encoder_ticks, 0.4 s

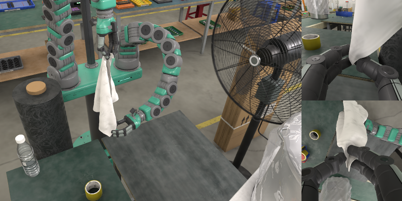R joints -23 5 6 11 -14 38 -103, 539 -138 487, 12 2 -99, -42 91 -3, 1, tips 0 -16 145, 12 1 147, -12 2 146. L joints -24 18 29 27 62 20 -73, 578 -157 90, 12 -99 -6, -99 -12 0, 0, tips 0 5 146, 12 -5 148, -12 -6 148. Camera 1355 -520 989, -62 46 -63, 55 83 6
1791,2103,2116,2171,1889,2482,877,1,0,-16,145,12,1,147,-12,2,146,1777,2254,2382,2352,2749,2278,1214,0,0,5,146,12,-5,148,-12,-6,148

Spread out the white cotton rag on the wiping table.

1796,2100,2119,2175,1893,2476,908,0,0,-2,139,12,-11,140,-12,-8,141,1808,2245,2371,2357,2735,2269,1232,0,0,-12,138,12,9,141,-12,9,140
